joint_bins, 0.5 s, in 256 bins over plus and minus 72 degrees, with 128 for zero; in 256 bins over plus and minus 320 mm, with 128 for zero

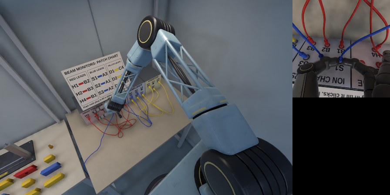R joints 20 72 29 104 31 -40 -140, 824 16 105, 62 -8 -78, 6 100 -6, 6, tips 0 -18 158, 30 121 160, 0 11 161, -30 127 155. Torso joints 817. Camera 142 217 952, 51 -42 -75, -64 -77 0

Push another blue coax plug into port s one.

128 127 127 130 127 127 129 0 128 128 128 128 129 128 128 128 128 128 127 129 128
